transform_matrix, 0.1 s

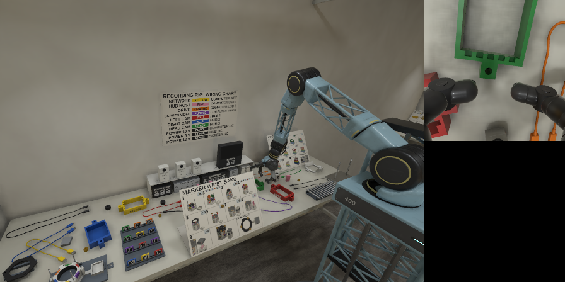R -23 -668 857, 14 -14 -98, -5 -99 13, 37, tips 0 -31 158, 30 122 159, 0 29 160, -30 125 157. Base. Camera 896 220 1636, -44 -81 -39, -88 46 5
matrix: 0.988 -0.048 0.145 -0.023 -0.028 -0.990 -0.139 -0.668 0.150 0.133 -0.980 0.857; gripper: 0.037; thumb: 0.000 -0.031 0.158; index: 0.030 0.122 0.159; middle: 0.000 0.029 0.160; ring: -0.030 0.125 0.157
base: 0.000 0.000 0.000

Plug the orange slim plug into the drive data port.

matrix: 0.996 -0.024 0.091 -0.042 -0.013 -0.994 -0.112 -0.692 0.093 0.110 -0.990 0.897; gripper: 0.021; thumb: 0.000 -0.022 0.158; index: 0.030 0.125 0.156; middle: 0.000 0.020 0.160
